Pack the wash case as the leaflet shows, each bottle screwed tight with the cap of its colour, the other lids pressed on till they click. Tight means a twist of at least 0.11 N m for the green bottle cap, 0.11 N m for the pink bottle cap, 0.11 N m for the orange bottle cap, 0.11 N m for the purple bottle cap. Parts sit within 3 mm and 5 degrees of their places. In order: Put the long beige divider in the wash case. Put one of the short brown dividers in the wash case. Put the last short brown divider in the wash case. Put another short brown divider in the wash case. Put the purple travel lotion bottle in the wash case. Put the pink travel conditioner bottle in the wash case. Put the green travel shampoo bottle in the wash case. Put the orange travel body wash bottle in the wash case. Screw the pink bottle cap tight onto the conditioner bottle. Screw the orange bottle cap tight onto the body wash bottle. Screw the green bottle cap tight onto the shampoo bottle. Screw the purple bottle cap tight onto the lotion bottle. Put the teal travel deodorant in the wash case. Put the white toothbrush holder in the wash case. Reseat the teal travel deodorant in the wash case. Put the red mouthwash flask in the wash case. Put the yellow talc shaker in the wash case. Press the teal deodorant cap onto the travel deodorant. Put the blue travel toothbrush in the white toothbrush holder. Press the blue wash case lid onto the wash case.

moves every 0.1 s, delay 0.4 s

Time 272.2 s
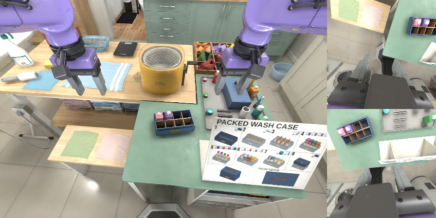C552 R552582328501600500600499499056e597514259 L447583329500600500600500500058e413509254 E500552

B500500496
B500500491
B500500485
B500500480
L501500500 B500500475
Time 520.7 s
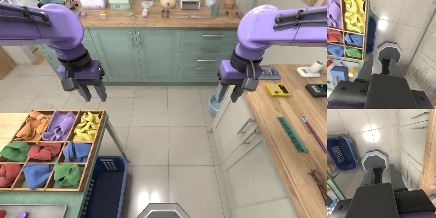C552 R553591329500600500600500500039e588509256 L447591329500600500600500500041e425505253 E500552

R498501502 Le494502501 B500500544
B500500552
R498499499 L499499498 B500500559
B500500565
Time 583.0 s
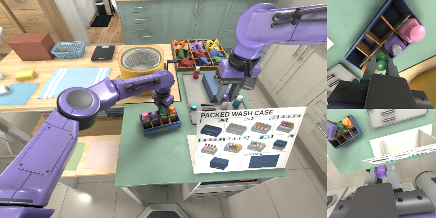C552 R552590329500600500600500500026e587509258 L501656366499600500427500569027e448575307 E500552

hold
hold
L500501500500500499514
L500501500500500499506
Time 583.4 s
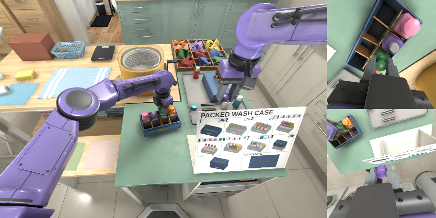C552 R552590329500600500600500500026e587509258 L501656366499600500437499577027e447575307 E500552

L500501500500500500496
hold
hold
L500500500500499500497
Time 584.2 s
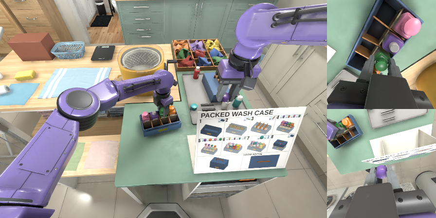C552 R552590329500600500600500500026e587509258 L501657366500600500437499578036e447576307 E500552

L500498500500455500500
L500499500500443500500e503494500
L500500500500438500500
L500500500500437500500
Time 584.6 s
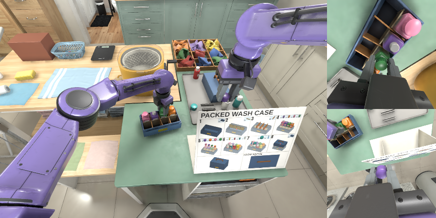C552 R552590329500600500600500500026e587509258 L501656366500600500433500574033e447575307 E500552

L500500500500437500500
L500500500500437500500
L500500500500438500500
L500499500500438500500e505493499
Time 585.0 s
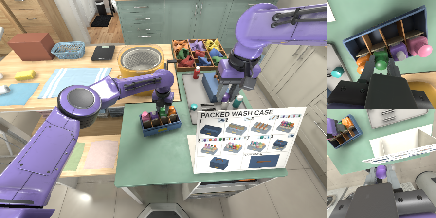C552 R552590329500600500600500500026e587509258 L501656366500600500402500517033e449573307 E500552

L500499500500438500500e505494499
L500499500500437500500e506494499
L500500500500437500500
L501500500500437500500
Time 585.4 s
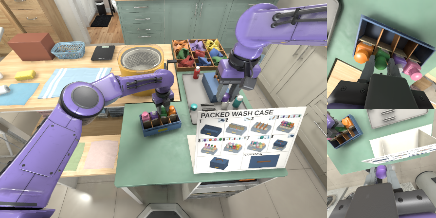C552 R552590329500600500600500500026e587509258 L501656366500600500416500446033e451570306 E500552

L500499500500445500500
L500499500500464500500
hold
hold
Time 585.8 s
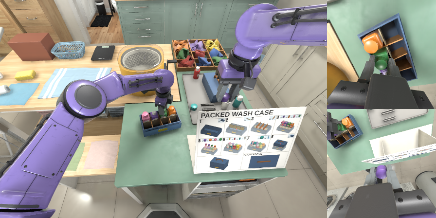C552 R552590329500600500600500500026e587509258 L501656366500600500476500403033e453568306 E500552

hold
hold
L500500500500500500496
hold
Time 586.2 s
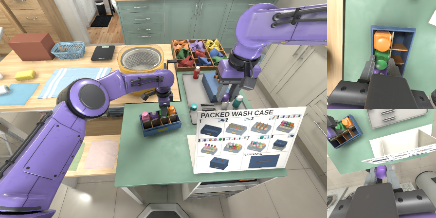C552 R552590329500600500600500500026e587509258 L501656366500600500516500401033e455566305 E500552

L500500500500500500496
hold
L500500499500500500496
hold
L500500500500500500496
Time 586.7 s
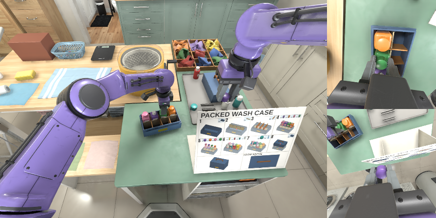C552 R552590329500600500600500500026e587509258 L501656366500600500516500401029e455566305 E500552

L500500500500500500505
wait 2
L500500500500503500500
L500501500500508500500
L500502500500513500500
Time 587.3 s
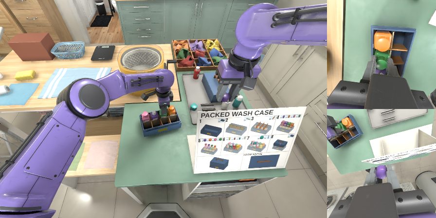C552 R552590329500600500600500500026e587509258 L501656366500600500516500401027e455566305 E500552

L499502500500516500500
L499502500500517500500
L499502500500518500500
L500502500500518500500
L500502500500518500500
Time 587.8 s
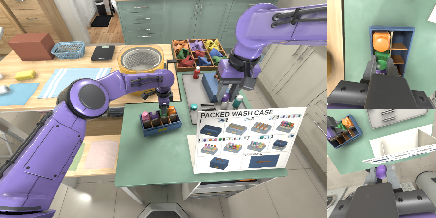C552 R552590329500600500600500500026e587509258 L501656366500600500509500400027e455566305 E500552

L500502500500518501500
L500502500500518500500
L500502500500518500500
L499502500500517500500
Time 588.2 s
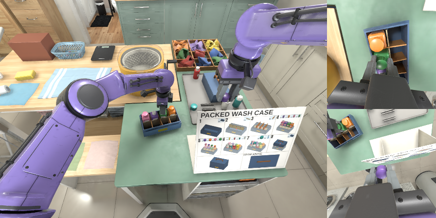C552 R552590329500600500600500500026e587509258 L501656366500600500488500401027e454566306 E500552

L499502500500517500500
L499501500500518500500
L499502500500518500500
L500502500500518500500
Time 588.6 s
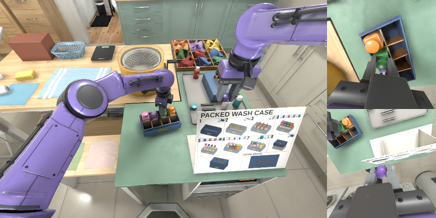C552 R552590329500600500600500500026e587509258 L501656366500600500468500405027e454567306 E500552

L500502500500518500500
L500502500500518500500
L500501500500517500500
L499501500500517500500
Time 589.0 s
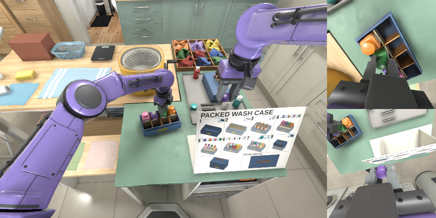C552 R552590329500600500600500500026e587509258 L501656366500600500449500414027e453568306 E500552

L499502500500518500500
L500502500500518500500
L500502500500518500500
L500502500500518500500
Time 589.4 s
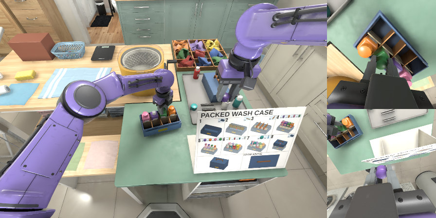C552 R552590329500600500600500500026e587509258 L502656366500600500432500426027e452568306 E500552

L500502500500518500500
L500502500500518500500
L499501500500517500500
L499502500500518500500
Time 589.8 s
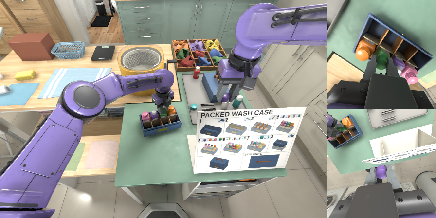C552 R552590329500600500600500500026e587509258 L502656366500600500418500442027e452569306 E500552

L499502500500516500500
L500501500500513500500
L500501500500510500500
L500500500500499500500
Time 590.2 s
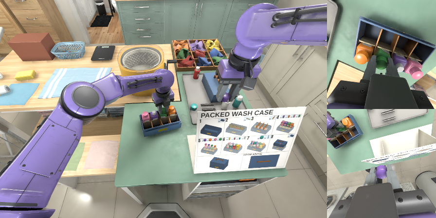C552 R552590329500600500600500500026e587509258 L502656366500600500408500460027e451570306 E500552

hold
hold
hold
hold
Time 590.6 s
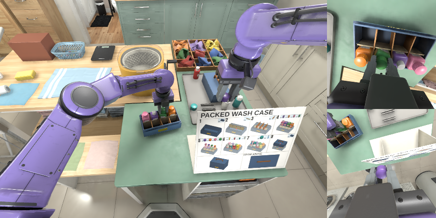C552 R552590329500600500600500500026e587509258 L501656366500600500403500475027e451570306 E500552

L500500500500499500500
L500500500500498500500
L500500500500496500500
L500500500500495500500
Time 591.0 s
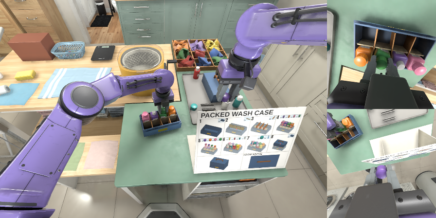C552 R552590329500600500600500500026e587509258 L501656366500600500404500472027e451570306 E500552

L500500500500494500500
L500500501500493500500
L500500501500493500500
L500501500500492500500
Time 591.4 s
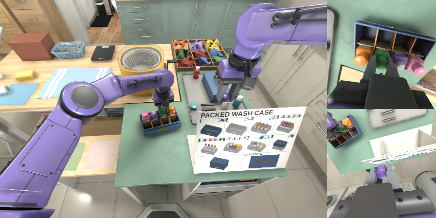C552 R552590329500600500600500500026e587509258 L501656366500600500405500469027e451570306 E500552

L500501500500492500500
L500501500500493500500
L501500500500493500500
L501500500500494500500
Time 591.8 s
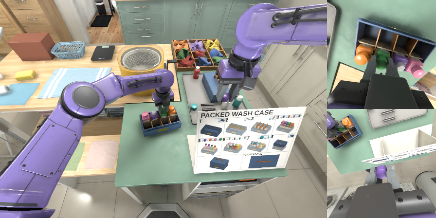C552 R552590329500600500600500500026e587509258 L502656366500600500408500462027e451570306 E500552

L500500500500495500500
L500500500500496500500
hold
hold
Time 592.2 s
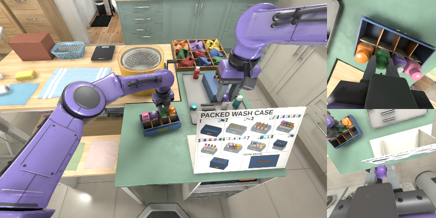C552 R552590329500600500600500500026e587509258 L502656366500600500411500454027e452569306 E500552

hold
L500500500500500500514
L500500500500500500508
hold
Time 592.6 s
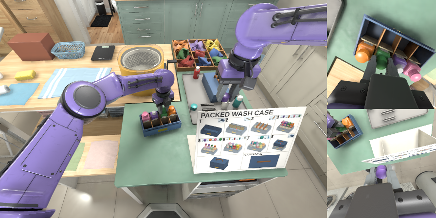C552 R552590329500600500600500500026e587509258 L502656366500600500414500450027e452569306 E500552

hold
hold
hold
L499492500
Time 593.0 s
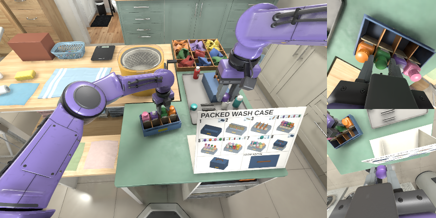C552 R552590329500600500600500500026e587509258 L502656366500600500414500450035e452569306 E500552

L499483500
R499500500500497500500 L498472500
R498500501500494500500 L497466498500499500500
R496500503500489500500 L491465496500493500500
R494501504500486500500 L485468492500487500500
R493501505500482500500 L479473489499481500500e475471495
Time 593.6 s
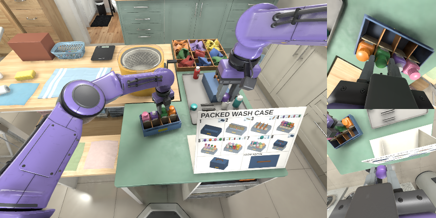C552 R552590329500600500600500500026e587509258 L502654366500600500414500450035e452567306 E500552

R492502506500480500500 L476477488499479500500
R492501506500479500500 L475478487499478500500
R492502506500479500500 L475478487500478500500
R493501506501478500500 L475478487499478500500
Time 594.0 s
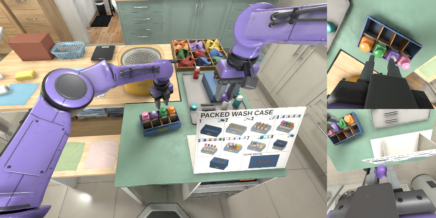C552 R551590330500600500599500510026e587510260 L499642365500600500417501444035e447558305 E500552

R493501507501478500500 L475479487499478500500
R493501507500478500500 L475479487499478500500
R492502506500478500500e506509513 L475480488499478500500
R492502506500479500500 L475479488499478501500
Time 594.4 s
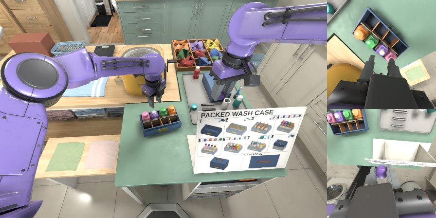C552 R548591332501600500594500534026e589512263 L491634361501600500434501425035e439548302 E500552

R492501505500479500500 L475478489499478501500
R492501505500479500500 L475478488500478500500
R492501505500478501500 L475478488500478500500e482481482
R492501506500478500500 L476480488500478500500
